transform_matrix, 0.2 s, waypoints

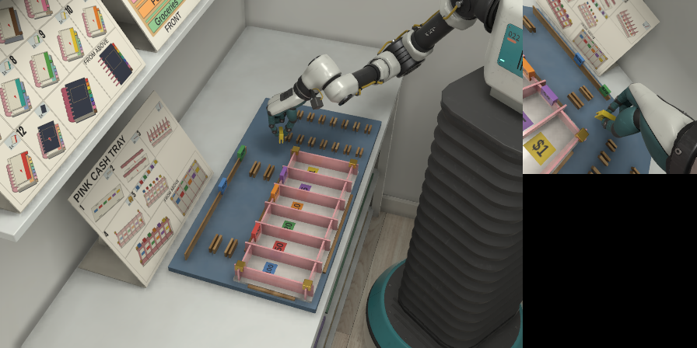R 412 -429 118, 2 -2 -100, 80 -59 3, 0, tips 15 35 124, 16 56 125, 7 45 63, -10 42 56, -22 41 51. Base. Camera 1215 638 1261, -41 -59 -70, -81 58 -2
matrix: 0.594 0.804 0.021 0.412 0.804 -0.594 -0.015 -0.429 0.000 0.026 -1.000 0.118; gripper: 0.000; thumb: 0.015 0.035 0.124; index: 0.016 0.056 0.125; middle: 0.007 0.045 0.063; ring: -0.010 0.042 0.056; little: -0.022 0.041 0.051
base: 0.000 0.000 0.000

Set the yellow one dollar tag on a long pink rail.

matrix: 0.715 0.699 0.018 0.416 0.699 -0.715 -0.017 -0.403 0.001 0.025 -1.000 0.116; thumb: 0.017 0.047 0.120; index: 0.018 0.045 0.122; middle: 0.006 0.044 0.064; little: -0.021 0.041 0.051
